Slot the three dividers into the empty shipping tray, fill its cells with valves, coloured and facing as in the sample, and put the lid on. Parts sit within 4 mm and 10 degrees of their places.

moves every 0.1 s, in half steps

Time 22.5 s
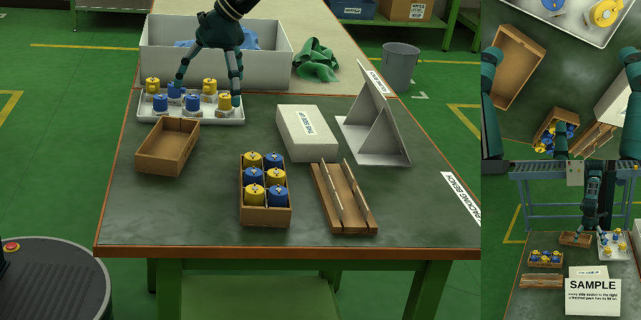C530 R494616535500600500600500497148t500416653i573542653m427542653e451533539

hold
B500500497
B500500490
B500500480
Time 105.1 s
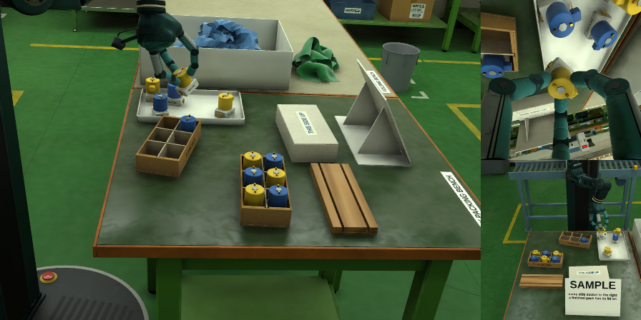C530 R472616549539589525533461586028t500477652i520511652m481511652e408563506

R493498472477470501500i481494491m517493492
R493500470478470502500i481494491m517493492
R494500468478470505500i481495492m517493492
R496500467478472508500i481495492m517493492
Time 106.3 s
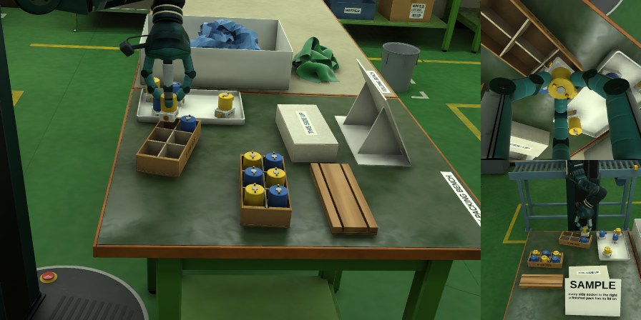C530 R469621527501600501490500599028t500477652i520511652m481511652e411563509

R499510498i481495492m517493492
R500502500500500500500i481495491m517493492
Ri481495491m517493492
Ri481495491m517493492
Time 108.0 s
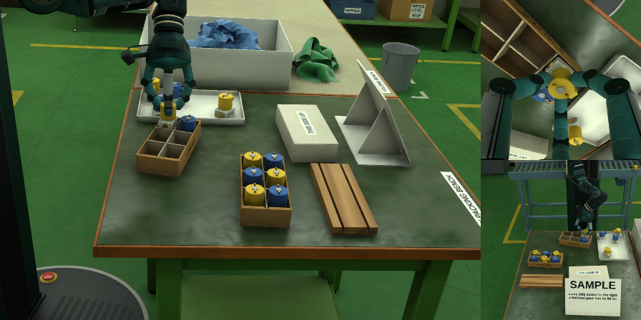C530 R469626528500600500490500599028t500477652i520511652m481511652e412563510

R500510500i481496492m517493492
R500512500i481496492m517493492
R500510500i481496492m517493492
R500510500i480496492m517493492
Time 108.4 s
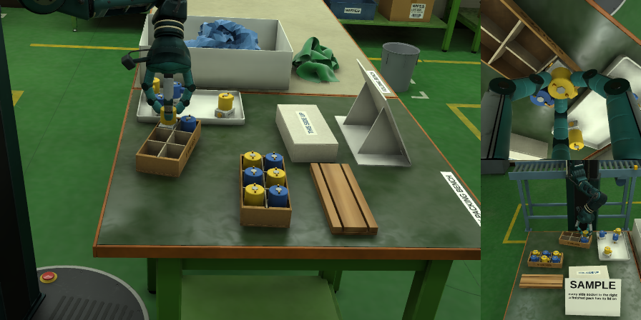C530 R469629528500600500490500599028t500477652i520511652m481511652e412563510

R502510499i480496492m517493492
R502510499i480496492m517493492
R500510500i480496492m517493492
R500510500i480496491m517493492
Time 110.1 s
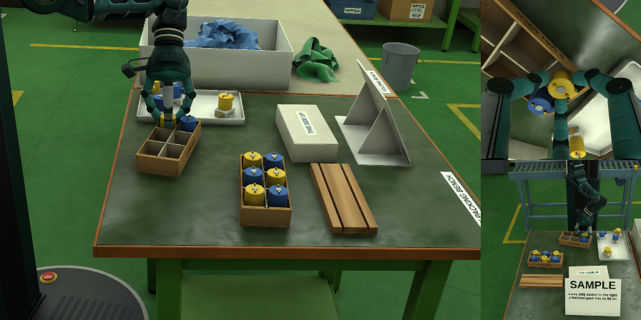C530 R469633528500600500490500599033t500475652i522513652m479512652e412563510

Rt500498500i502501500m498501500
Rm498501500
Rt500499500m498501500
Rt500499500
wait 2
R500492500
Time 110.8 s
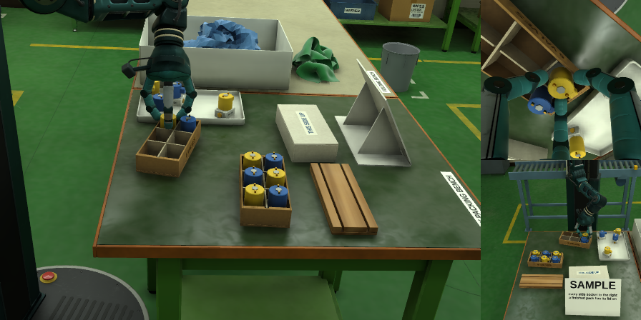C530 R469633528500600500490500599038t500472652i524514652m476514652e412563510

R498484501
R498474501
R501468502
R512466511502500499500
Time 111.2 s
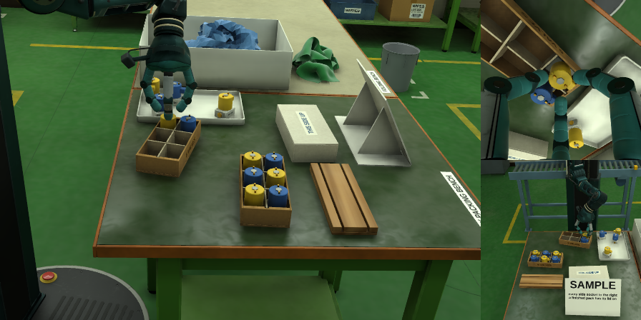C530 R469627528501600500490500599038t500472652i524514652m476514652e412563510

R522468526503504497500
R529478535503506495500
R535488539503508495500
R536496540505510493500
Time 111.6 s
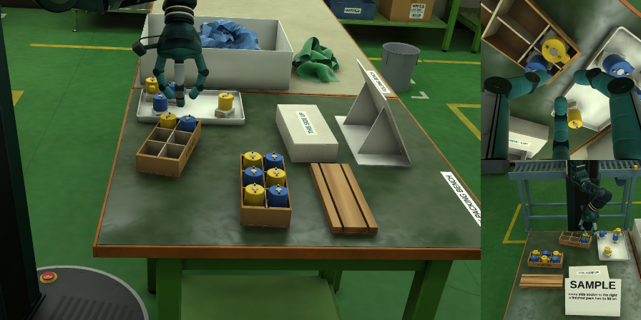C530 R476622536505600503495498600038t500472652i524514652m476514652e417563514

R536500540505512491500t500499500i501501500m499500500
R536500540505514491500
R538500539505514493500t500499500m499501500
R538502539506514495500
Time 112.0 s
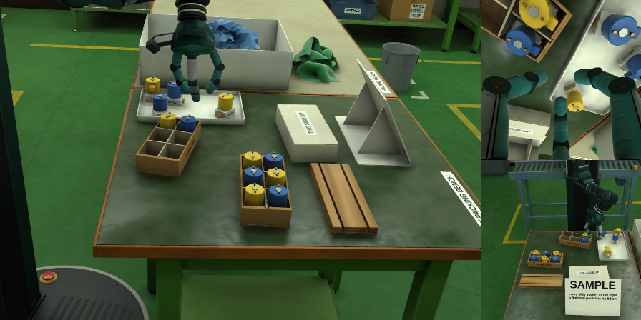C530 R484623544511599505505494600040t500471652i525514652m475514653e425562519

R538502539506516498500t500499500i501501500
R538502539504516499500
R536504540503516500500t500499500m499501500
R536506540501516504500
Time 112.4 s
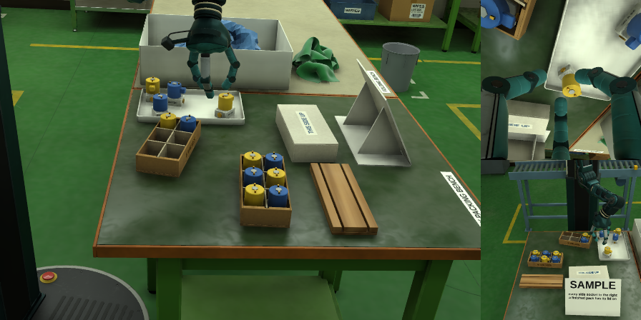C530 R492624553512599507517492598042t500470652i526515652m475515653e434559527

R536508537499516508500t500499500
R532512533496516514500
R527516527491512518500i501500500
R518522516492508515500
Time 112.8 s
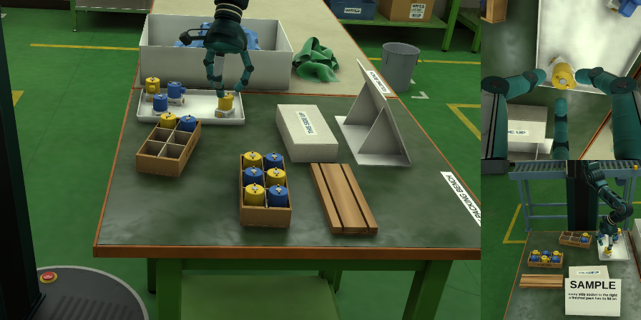C530 R498627560502600501527498596043t500470652i526515652m474515653e450550538

R505528503
R499528498
R499522498
R500512500
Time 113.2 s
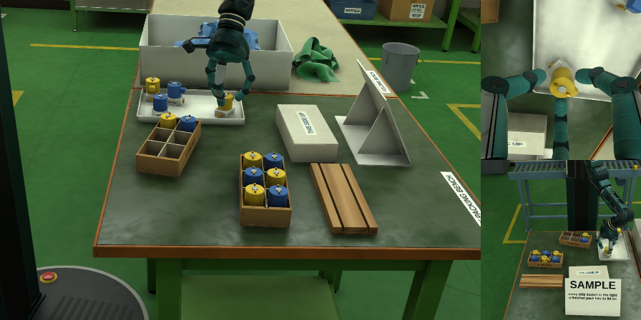C530 R499632560500600500528500596044t500470652i526515652m474515653e456544542

R498506501
hold
hold
R501500502t500501500i499500500m501499500
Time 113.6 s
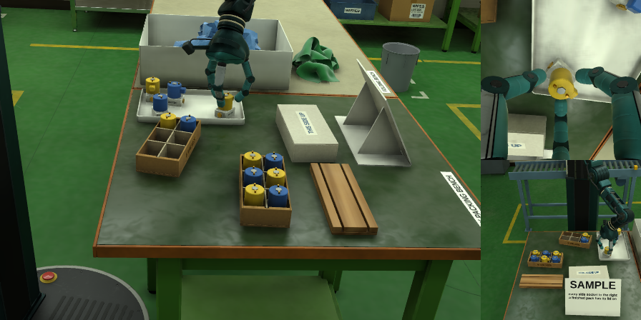C530 R499633560500600500528500596044t500470652i526515652m474515653e457544543

R500500503t500502499i497498499m503498499
R500500503t500507498i492495497m509495497
Rt500504500i496498500m504498500
Rt500503501i498499501m502499501
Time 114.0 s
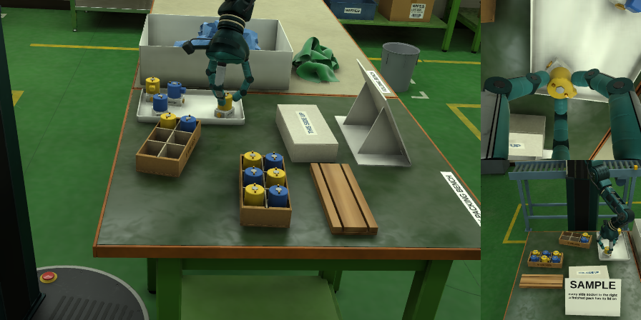C530 R499633561500600500528500596033t500474652i521512652m479512652e457543543

Rt500497501i499499501m497502501
Ri497498500
Ri496498500
hold
Ri496498500
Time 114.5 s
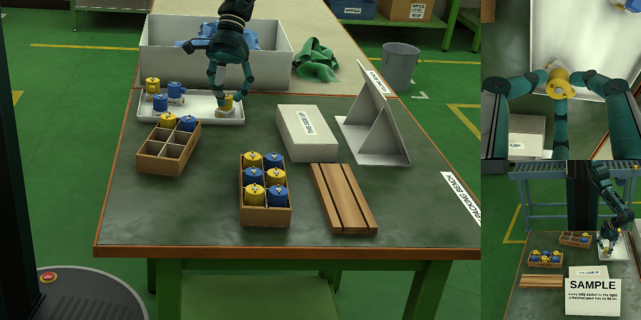C530 R499633561500600500528500596035t500472652i519511652m476514652e457543543

Ri496498500
Rt500504499i495497498m505497498
Rt500510496i490494494m512493495
hold
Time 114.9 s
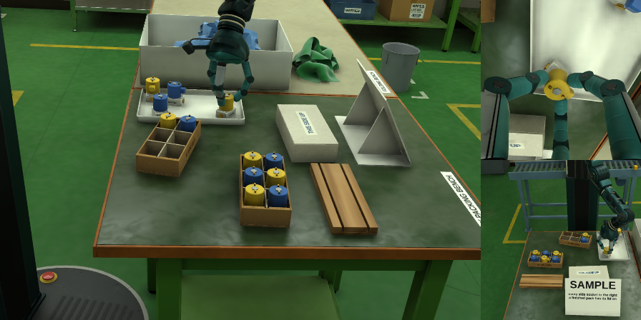C530 R499633561500600500528500596029t500474652i515509652m478513651e457543543

Rt500508497
Rt500507498
hold
hold
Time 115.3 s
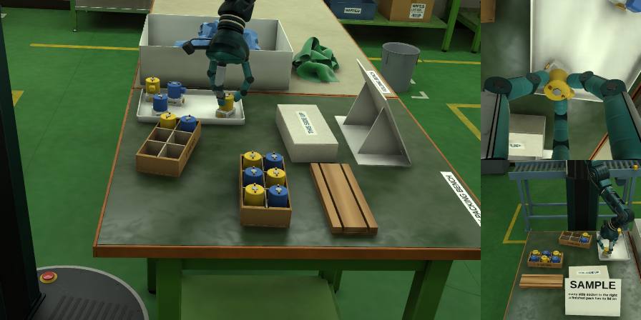C530 R499633561500600500528500596029t500474652i515509651m479512651e457543543

R500492500
R502484499
R502474499503500497500
R500466497505498493500
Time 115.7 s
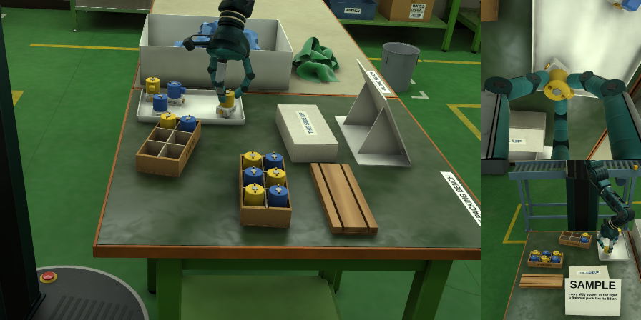C530 R499630561501600501528498596029t500474652i515509651m479512651e454546541

R498460486505494488500t500508497m510495496
R498460473507490484500t500509497i489494495m512494495
R496470461505488488500t500510496i488493494m514493494
R496482454499484496500t500511496i487492493m515492494
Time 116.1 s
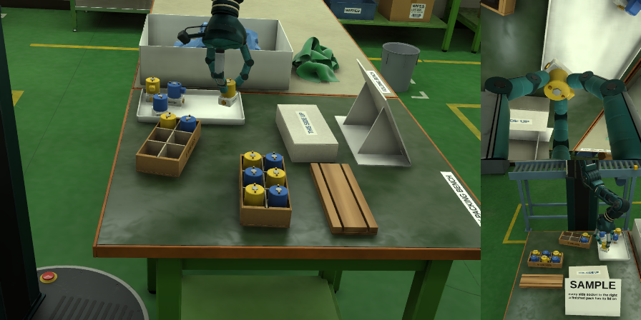C530 R499622556510599506521492597028t500474652i515509651m479512651e443555532

R496490449495484504500m514493494
R495494447494486508500m514493494
R493498448492486509500
R493498448494488508500
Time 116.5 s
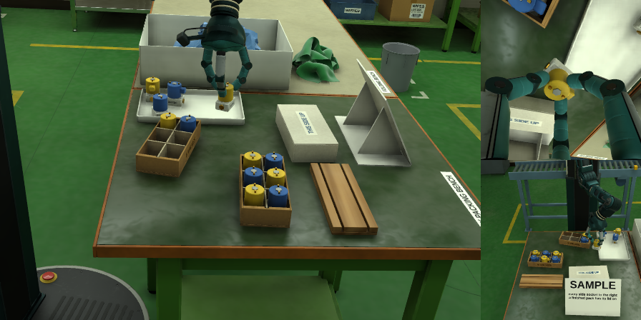C530 R498620544505600503510497599028t500475652i515509651m479512652e440557527

R492498447495488507500m514493493
R491496448497488505500
R488498448498488504500m515493493
R488498448498490501500m514493493
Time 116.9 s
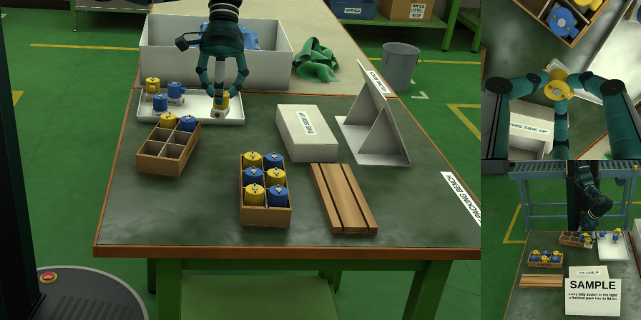C530 R495620533500600501501499600028t500475652i515509651m479512651e436559522

R485498447499490498500m514493493
R482498447499490498500m514493493
R478498448500492500500m515493493
R475498451500494500500i488492493m515493493
